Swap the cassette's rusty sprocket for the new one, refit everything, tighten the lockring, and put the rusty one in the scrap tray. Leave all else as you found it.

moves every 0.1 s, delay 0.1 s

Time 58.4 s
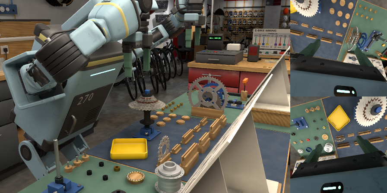C515 R493545474500600500546500589110e448526422 L550530553500600500546500589110e534511619

hold
R500501500 L500501500
Re499499499 Le500498501
Re498497499 Le500496502
Re497495498 L500501500e500494503
R500502500e497494498 Le500493504
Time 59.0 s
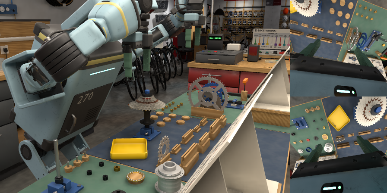C515 R493545474500600500546500589110e447524422 L550531553500600500546500589110e534510620

Re496492498 Le500490505
Re495491498 Le500489505
Re494489498 L501501500e499487505
Re493488499 Le498486505
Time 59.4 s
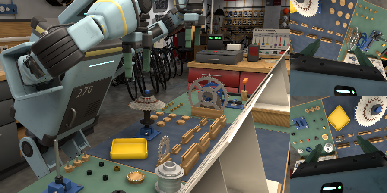C515 R493545474500600500546500589110e446521421 L550530553500600500546500589110e534506622

Re493487499 Le497485505
Re493488500 Le497486504
Re493489501 Le497487503
Re492486502 Le495485503
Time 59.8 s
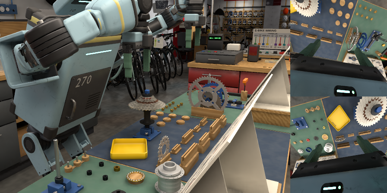C515 R493545474500600500546500589110e443516421 L550531553500600500546500589110e533500624

R500500500e492487502 L500500500e495485503
Re492488503 Le495487502
R500499500e492489503 Le495488502
R500499500e494492503 L500499500e496491501
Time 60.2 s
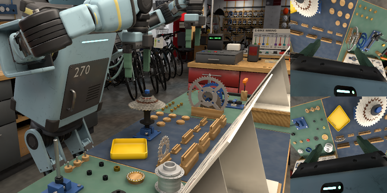C515 R493545474500600500546500589110e439509423 L550530553500600500546500589110e530492625

hold
hold
hold
hold
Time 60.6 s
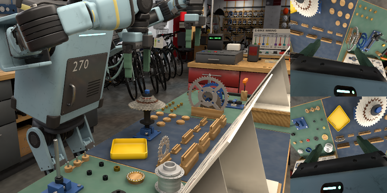C515 R493546474500600500546500589110e438508423 L550531552500600500546500589110e530492625

hold
hold
R503503517500500500493
R506508534500500500485
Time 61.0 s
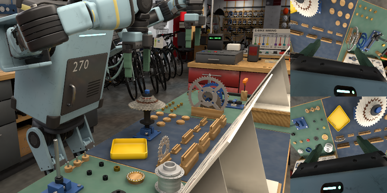C515 R493545475500600500546500589110e440508424 L550531552500600500546500589110e530492625

R507510541
R507509541500500500492e525497521
R507507539
R507506537500500499493
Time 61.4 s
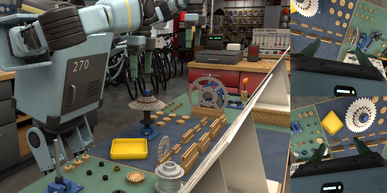C515 R496549490500600500546500589087e449508431 L550531553500600500546500589110e530491625

R507509537
R507510538500500500492
R505514532
R503519526501500499492
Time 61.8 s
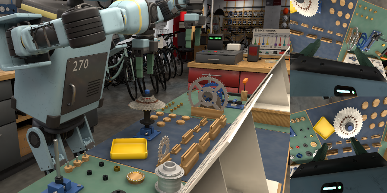C515 R499553507500600499546501589072e460508442 L550530552500600500546500589110e530491625

R503522523501500499500
R503521521
R502513513
R501504505
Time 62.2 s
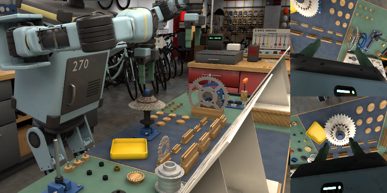C515 R501562518500600500546500589064e466513449 L550530552500600500546500589110e529491625

hold
hold
hold
hold
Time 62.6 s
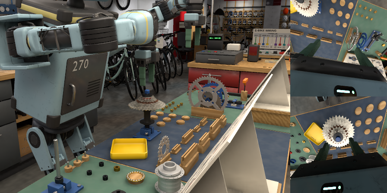C515 R501563519500600500546500589064e467513450 L550530553500600500546500589110e529491625

hold
hold
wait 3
R499500500500508500500
R499501501500517500503
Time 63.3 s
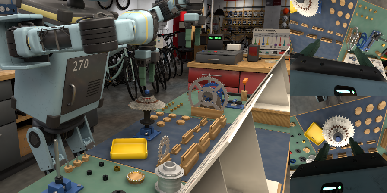C515 R501563519500600500548500588064e467513450 L550530553500600500546500589110e530491625

R499502501500519500500
R499502500500519500495
R500502500500519500500e500495500
R500501500500519500500
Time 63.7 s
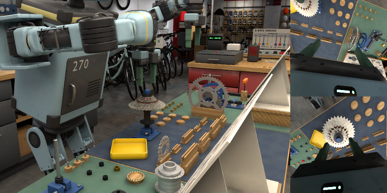C515 R500564519500600500571500570062e467513450 L550530553500600500546500589110e530491625

R500501500500519500500
R500501500500519500500
R500501500500520500500
R500501500500520500497
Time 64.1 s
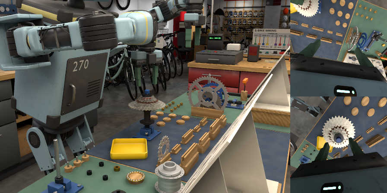C515 R500565519500600500591500542062e467512450 L550530553500600500546500589110e530491625

R500502500500519500507
R500502500500519500500
R499502501500519500500
R499501501500519500500
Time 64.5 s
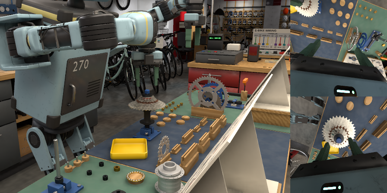C515 R500565519500600500598500517059e467512450 L550530553500600500546500589110e530491625

R500501500500519500500
R500501500500519500500
R500501500500519500503
R500501500500519500497
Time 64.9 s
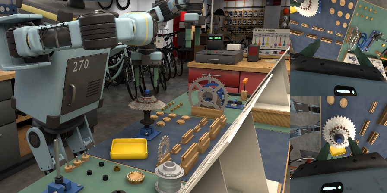C515 R500566519500600500599500488061e467511450 L550530553500600500546500589110e530491625

R500502500500519500500
R500502500500519500500
R500503500500519500500
R500503500500519500500
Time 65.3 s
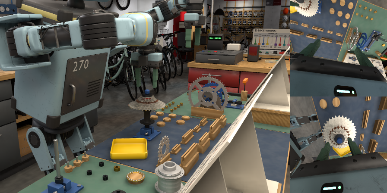C515 R500567519500600500591500459056e467511450 L550530553500600500546500589110e530491625

R500503500500519500500
R500502500500519500503
R500502500500519500500e499496500
R500502500500519500497
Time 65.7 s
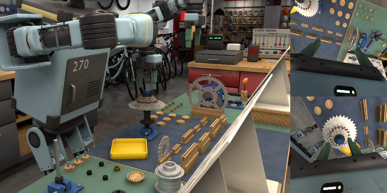C515 R500568519500600500575500434059e467511450 L550530553500600500546500589110e530491625

R500501500500519500500
R499502500500519500500
R499501500500519500500
R500501500500519500500
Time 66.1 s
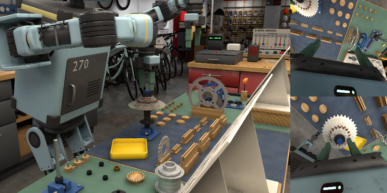C515 R500569519500600500553500415053e466510450 L550530553500600500546500589110e530491625

R500502500500519500500
R500502500500519500503
R500502500500519500500
R500501500500519500494
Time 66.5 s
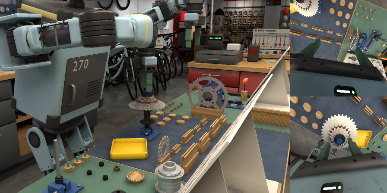C515 R500569519499600500521500402056e466510450 L550530553500600500546500589110e530491625

R501501500500519500500
R501502500500519500500
R500502500500519500500
R500502499500519500500
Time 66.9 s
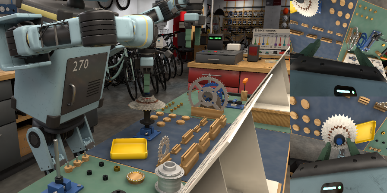C515 R500570520499600500496500400050e466510450 L550530553500600500546500589110e530491625

R500502499500519500500
R500502500500519500503
R500501500500519500500e500495501
R500501500500518500495
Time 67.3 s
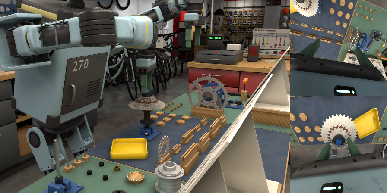C515 R500571519499600500463500407053e466509450 L550530553500600500546500589110e530491625

R500501500500511500500
hold
hold
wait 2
R500501500500500500495
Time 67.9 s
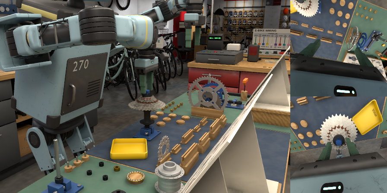C515 R500571519499600500454500411047e466508450 L550530553500600500546500589110e530491625

R500502499
R500503498
R500503498
R500504499
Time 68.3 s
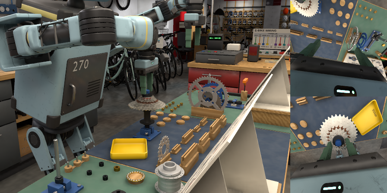C515 R500572519499600500454500411042e466509450 L550530553500600500546500589110e530491625

R500504499
R500503500
R501503500
R500503500
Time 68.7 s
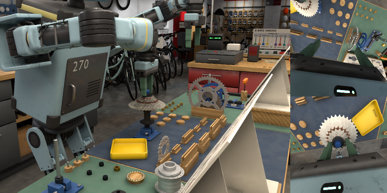C515 R500574519499600500454500411042e466510450 L550530553500600500546500589110e530491625

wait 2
R500500500
R501501500
hold
R500502501
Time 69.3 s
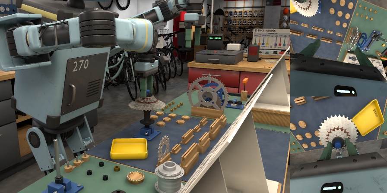C515 R500575519499600500454500411042e466510450 L550530553500600500546500589110e530491625

hold
hold
R500501500
R500502500
